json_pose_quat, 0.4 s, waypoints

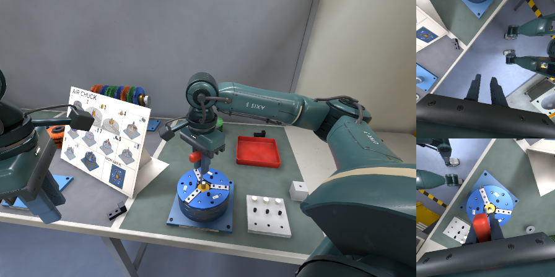R 408 -264 175, 2 2 -100, 99 12 2, 17. L 399 31 259, 0 0 -100, -96 27 0, 22. Base. Head -37 34. Camera 100 -53 522, 66 -50 -57, -60 -80 0
{"right": {"position": [0.408, -0.264, 0.175], "rotation": [0.000, 0.665, 0.747, 0.013], "gripper": 0.017}, "left": {"position": [0.399, 0.031, 0.259], "rotation": [0.001, -0.606, 0.796, -0.001], "gripper": 0.022}, "base": [0.000, 0.000, 0.000], "head": [-0.648, 0.602]}

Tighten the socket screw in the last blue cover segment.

{"right": {"position": [0.399, -0.267, 0.177], "rotation": [0.008, 0.394, 0.919, 0.011], "gripper": 0.000}}
